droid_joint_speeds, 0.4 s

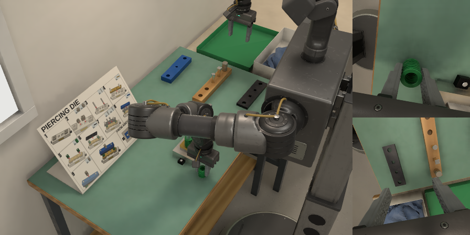R joints 137 56 -126 132 -77 22 -100, 391 -370 1158, 0 0 -100, 99 -16 0, 70. L joints 84 13 -123 127 -65 -25 103, 323 137 879, 0 0 -100, 99 -13 0, 31. Torso joints 830. Base. Camera -41 1043 2119, 33 -63 -70, -89 -45 -2

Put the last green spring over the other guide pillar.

[-0.01, 0.01, -0.01, 0.00, 0.00, -0.01, 0.00, 0.37, 0.28, -0.18, 0.13, 0.12, -0.04, 0.28, 0.29, 0.82, 0.004, 0.000, 0.000, 0.000]
